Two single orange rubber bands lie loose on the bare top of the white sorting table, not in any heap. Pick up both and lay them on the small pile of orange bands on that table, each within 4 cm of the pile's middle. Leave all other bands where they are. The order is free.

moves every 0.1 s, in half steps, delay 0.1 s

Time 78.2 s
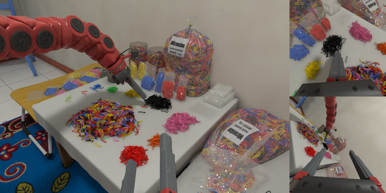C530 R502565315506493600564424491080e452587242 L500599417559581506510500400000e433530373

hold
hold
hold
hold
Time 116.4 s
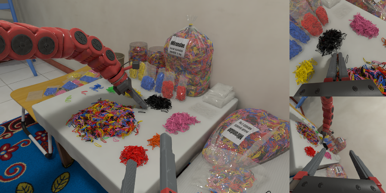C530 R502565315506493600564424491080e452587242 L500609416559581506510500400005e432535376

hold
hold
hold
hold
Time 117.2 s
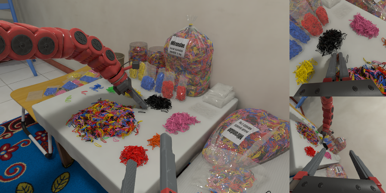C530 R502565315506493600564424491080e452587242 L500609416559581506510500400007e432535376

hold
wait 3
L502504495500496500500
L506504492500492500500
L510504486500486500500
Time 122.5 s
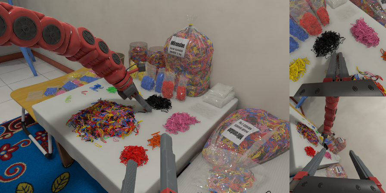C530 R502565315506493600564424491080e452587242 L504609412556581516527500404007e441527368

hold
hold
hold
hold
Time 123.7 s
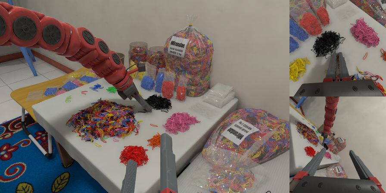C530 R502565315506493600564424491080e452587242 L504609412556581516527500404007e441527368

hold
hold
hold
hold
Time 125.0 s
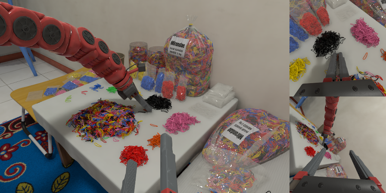C530 R502565315506493600564424491080e452587242 L504609412556581516527500404007e441527368

hold
hold
hold
hold
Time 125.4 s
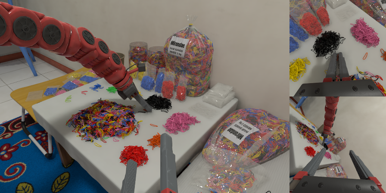C530 R502565315506493600564424491080e452587242 L504609412556581516527500404007e441527368

hold
hold
hold
hold
hold
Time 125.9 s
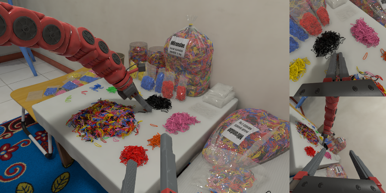C530 R502565315506493600564424491080e452587242 L504609412556581516527500404007e441527368

hold
hold
hold
hold
hold
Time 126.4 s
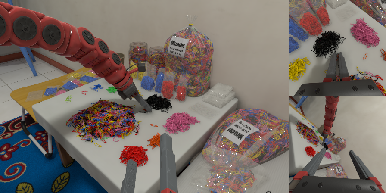C530 R502565315506493600564424491080e452587242 L504609412556581516527500404007e441527368

hold
hold
hold
hold
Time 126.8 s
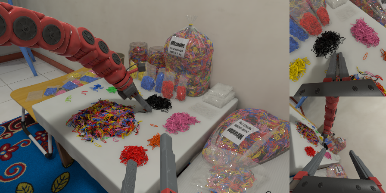C530 R502565315506493600564424491080e452587242 L504609412556581516527500404007e441527368

hold
hold
hold
hold
hold
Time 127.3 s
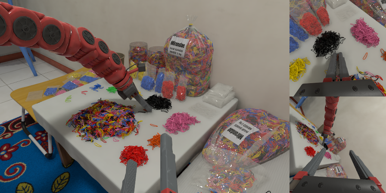C530 R502565315506493600564424491080e452587242 L504609412556581516527500404007e441527368

hold
hold
hold
L499504503500500500497
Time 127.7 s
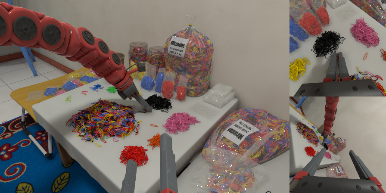C530 R502565315506493600564424491080e452587242 L504609412556581516527500404007e441527368

hold
hold
L500504500500500500507
hold
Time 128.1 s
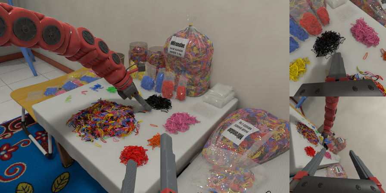C530 R502565315506493600564424491080e452587242 L504609412556581516527500404000e441527368

hold
hold
hold
hold
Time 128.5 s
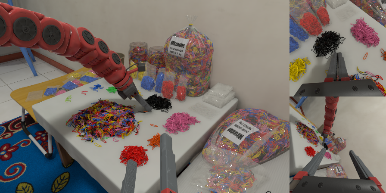C530 R502565315506493600564424491080e452587242 L504609412556581515527500404004e441527368

L500502500
hold
hold
hold
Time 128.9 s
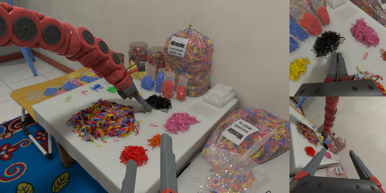C530 R502565315506493600564424491080e452587242 L504609412556582515527500404004e441527368

L500500500
L500496500
L500492500
L500486500
L500480500
L498476501
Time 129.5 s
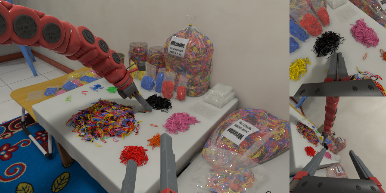C530 R502565315506493600564424491080e452587242 L504608412556582516527500404004e441526368

L498476501
L499478498
L501484497
hold
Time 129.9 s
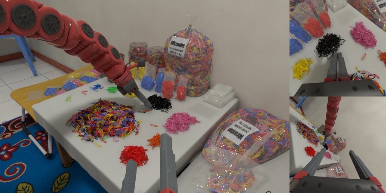C530 R502565315506493600564424491080e452587242 L504605412556581516527500404004e441521368

hold
hold
hold
hold
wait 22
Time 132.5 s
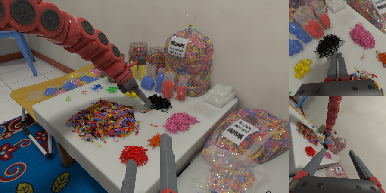C530 R502565315506493600564424491080e452587242 L504603412556582516527500404004e441520369

hold
hold
hold
hold
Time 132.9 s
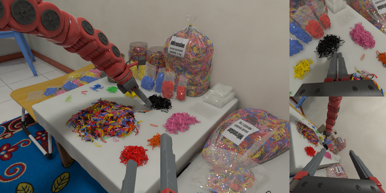C530 R502565315506493600564424491080e452587242 L504604412556582516527500404004e441520369

hold
hold
hold
hold
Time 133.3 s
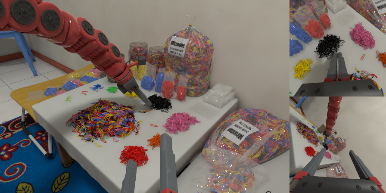C530 R502565315506493600564424491080e452587242 L504603412556582516527500404004e441520369

hold
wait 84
L499500496500500500520
L501498485501506502500
L507496470499514504500
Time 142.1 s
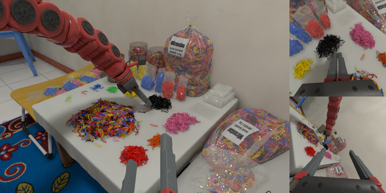C530 R502565315506493600564424491080e452587242 L504603412556582516527500404004e441520369

L511494452500524506500
L513492438498532507500
L515490427499538509500
L517488422499540511500
